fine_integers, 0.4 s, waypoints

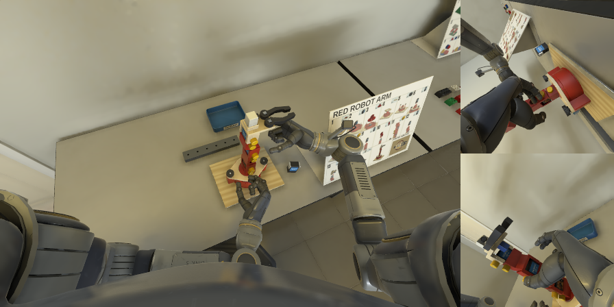R 419 -94 961, -40 92 0, 92 40 0, 74, tips 15 2 125, 24 91 126, 6 91 125, -10 40 67, -21 39 60. L 315 -39 859, 86 46 -21, -45 89 7, 26, tips 15 -26 124, 24 -68 125, 6 -67 125, -10 -40 66, -21 -39 60. Base. Head 2 61. Camera 97 1 1440, 48 2 -87, 3 -100 0
41926,-9413,96108,-8956,-13759,-9039,7361,1508,237,12468,2385,9102,12550,604,9094,12536,-993,4005,6650,-2147,3877,5998,31471,-3875,85865,-3748,17619,3969,2648,1497,-2612,12429,2359,-6782,12524,583,-6737,12539,-988,-4024,6597,-2084,-3921,5977,0,0,0,341,10638

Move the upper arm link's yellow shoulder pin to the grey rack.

42027,-9481,96118,-8971,-13770,-9020,7395,1520,219,12477,2379,9029,12547,608,9117,12534,-995,4008,6659,-2126,3877,6005,33007,-7825,84665,-2620,17042,3409,2601,1512,-2617,12449,2387,-6753,12546,581,-6752,12545,-974,-4063,6641,-2128,-3967,6070,-8,27,1,343,10637
